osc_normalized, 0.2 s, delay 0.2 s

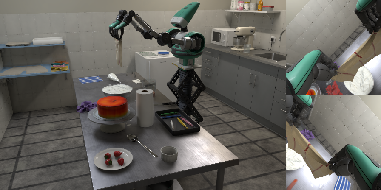R 653 -75 1338, -1 0 -100, 97 26 -1, 0, tips 15 41 124, 23 52 126, 3 47 125, -12 47 122, -28 49 109. L 655 113 1339, 0 0 -100, -97 26 0, 0, tips 13 -41 125, 22 -50 125, 4 -51 125, -12 -47 122, -28 -49 109. Base. Camera 1139 2128 1594, -30 -89 -34, -95 32 -1

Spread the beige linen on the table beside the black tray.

[0.000, 0.000, 0.000, 0.000, 0.000, 0.000, 1.00, 0.000, 0.000, 0.000, 0.000, 0.000, 0.000, 0.000, 0.000, 0.000, 0.000, 0.000, 0.000, 0.000, 0.000, 0.000, 0.000, 0.000, 0.000, 0.000, 0.000, 0.000, 1.00, 0.000, 0.000, 0.000, 0.000, 0.000, 0.000, 0.000, 0.000, 0.000, 0.000, 0.000, 0.000, 0.000, 0.000, 0.000, -0.028, 0.295, -0.002]
